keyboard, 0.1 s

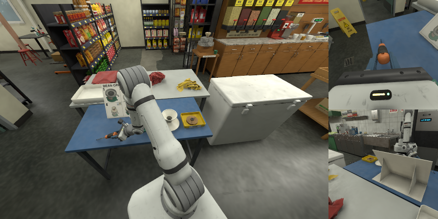R -351 675 459, -86 50 11, 13 1 99, 33. Camera 1558, 0 68 73, 100 0 0

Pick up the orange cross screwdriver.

> a1 r2 x1
